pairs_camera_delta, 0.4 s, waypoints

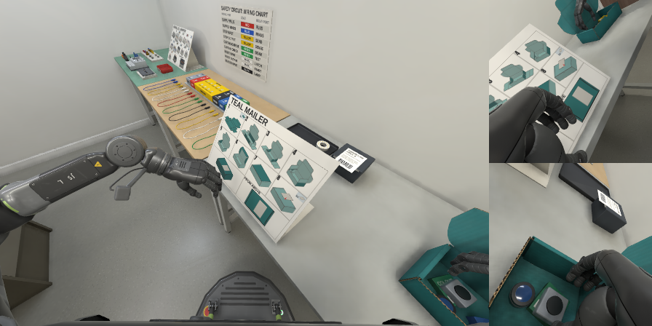R 517 281 364, 0 67 75, -36 -70 62, 57, tips 15 11 125, 21 83 126, 4 83 126, -12 83 121, -28 85 110. L -111 90 479, 26 65 72, -96 17 20, 38, tips 15 -20 124, 21 -73 125, 4 -73 125, -12 -73 121, -28 -75 109. Base. Camera 1383, 0 -67 -74

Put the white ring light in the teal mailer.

R: position x=-18 y=-37 z=-9 rotation rx=-0.4 ry=+0.0 rz=-0.4 grip=+3 thumb thumb_x=+0 thumb_y=-2 thumb_z=+0 index index_x=+0 index_y=+2 index_z=+0 middle middle_x=+0 middle_y=+2 middle_z=+0 ring ring_x=+0 ring_y=+2 ring_z=+0 little little_x=+0 little_y=+2 little_z=+0 | L: position x=+0 y=+0 z=+0 thumb thumb_x=+0 thumb_y=+0 thumb_z=+0 middle middle_x=-1 middle_y=+0 middle_z=+0 ring ring_x=+0 ring_y=+1 ring_z=+0 little little_x=+0 little_y=+1 little_z=+0 | base forward=+0 left=+0 turn_left=+0.0
